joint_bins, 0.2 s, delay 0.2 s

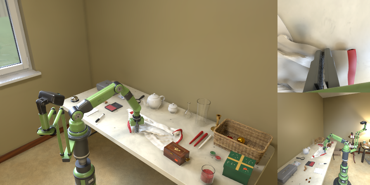R joints -30 65 85 -9 35 96, 407 235 -1, 0 0 -100, -96 -27 0, 6. Camera 363 -1301 1153, 3 89 -45, 100 -4 0

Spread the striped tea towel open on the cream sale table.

128 127 130 129 126 128 1
